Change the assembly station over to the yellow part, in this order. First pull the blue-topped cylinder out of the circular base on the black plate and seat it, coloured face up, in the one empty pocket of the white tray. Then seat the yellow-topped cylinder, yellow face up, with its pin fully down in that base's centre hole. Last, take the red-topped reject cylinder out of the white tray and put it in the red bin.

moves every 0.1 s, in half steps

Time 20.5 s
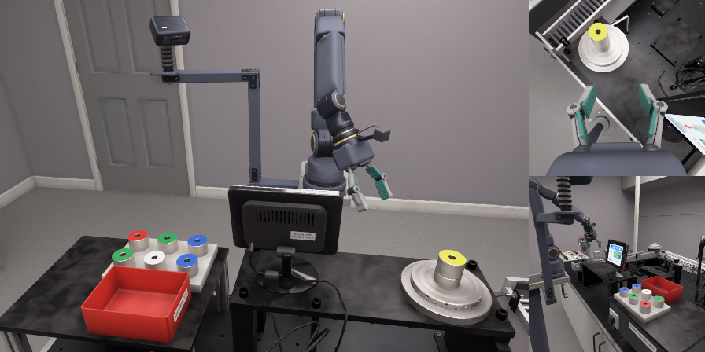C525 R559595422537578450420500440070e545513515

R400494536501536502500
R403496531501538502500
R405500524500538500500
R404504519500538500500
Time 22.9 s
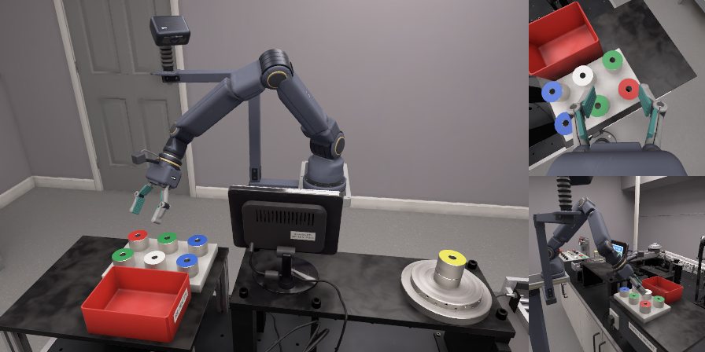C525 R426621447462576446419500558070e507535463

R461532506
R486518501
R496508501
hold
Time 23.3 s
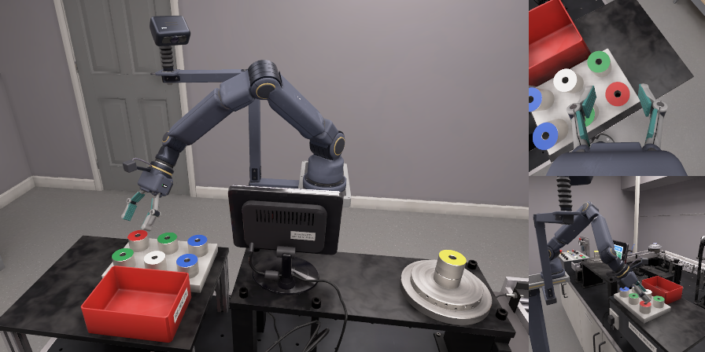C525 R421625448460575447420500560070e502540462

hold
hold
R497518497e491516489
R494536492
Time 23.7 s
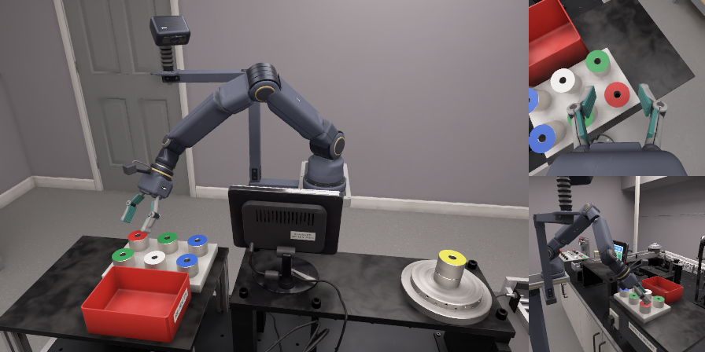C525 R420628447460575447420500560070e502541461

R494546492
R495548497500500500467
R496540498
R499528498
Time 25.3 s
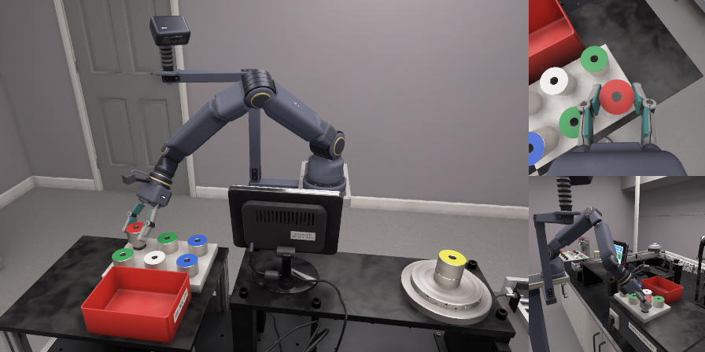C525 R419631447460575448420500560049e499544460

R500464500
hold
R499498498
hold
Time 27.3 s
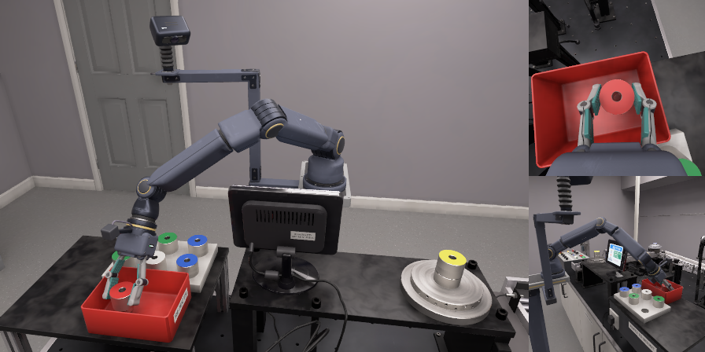C525 R428637393479575438405500531049e504557444

R500524503
R498508501
R498502501
hold
hold
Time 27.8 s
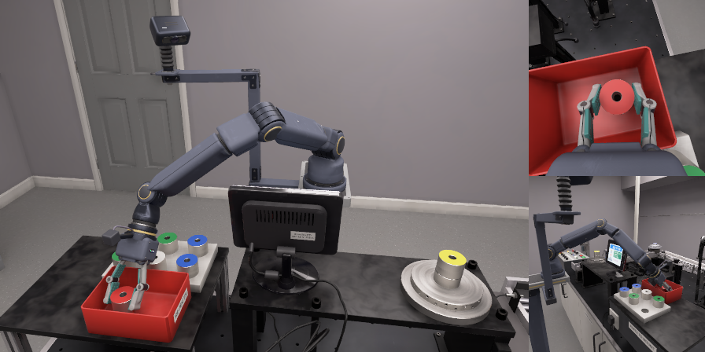C525 R428639393479575437405500531049e503559444

R500502503500500500514
R501502502500500500513
hold
R500502500
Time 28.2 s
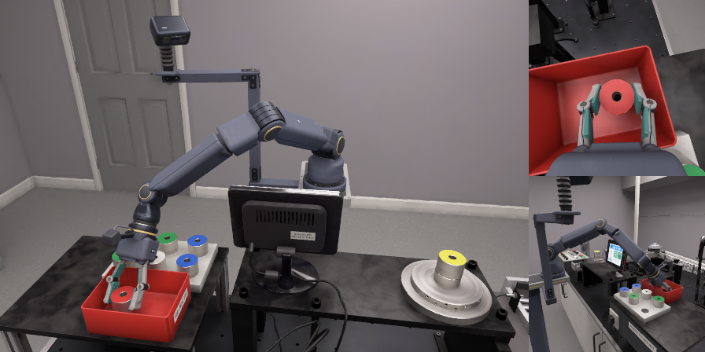C525 R428639394479575437405500532051e503559444

hold
hold
R500488500
R500468500
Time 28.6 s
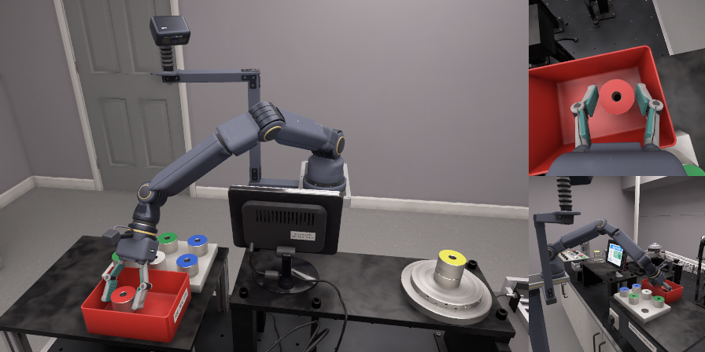C525 R428638394479575437405500532062e503558444

R501444504
R503426510
R507420518e524456514
R509424526e526456515
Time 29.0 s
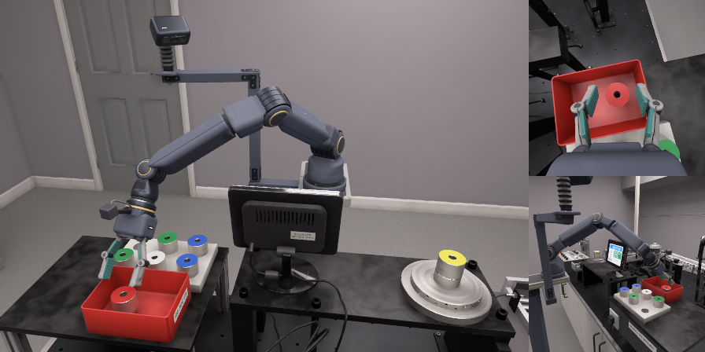C525 R429623396479575437405500532062e507550447

R509438529
R510456528
R508476519
R504492507
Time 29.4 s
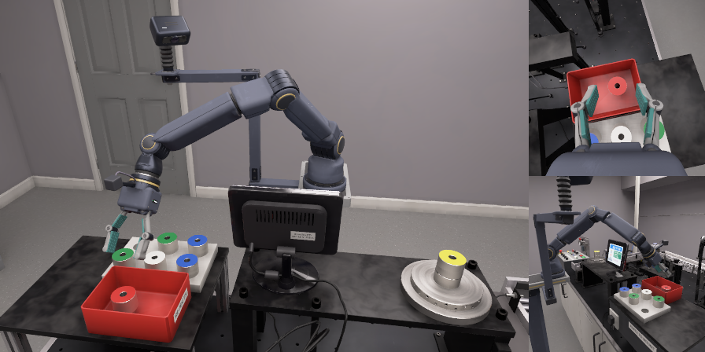C525 R431613402479575437405500532062e511543450

hold
hold
hold
hold
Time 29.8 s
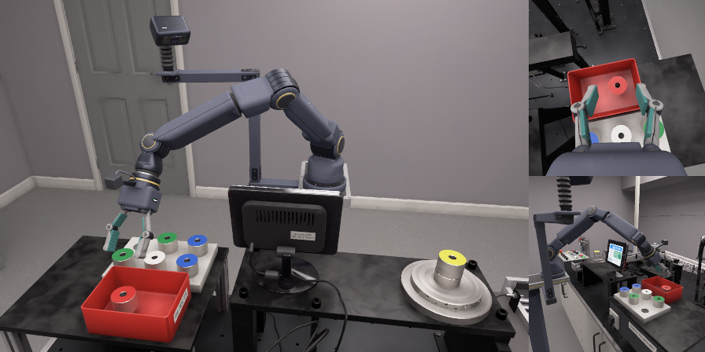C525 R431613402479575437405500532062e511543450

hold
hold
hold
hold
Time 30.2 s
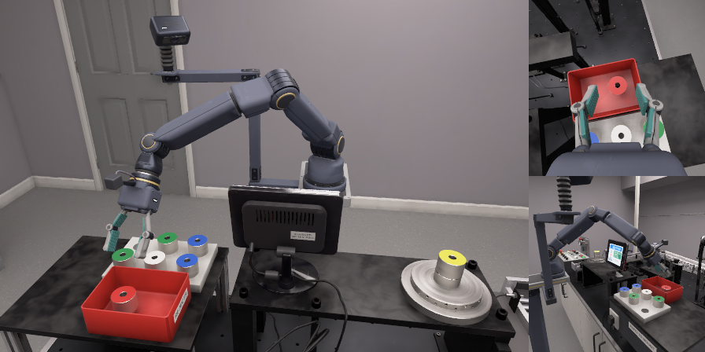C525 R431613402479575437405500532062e511543450

done
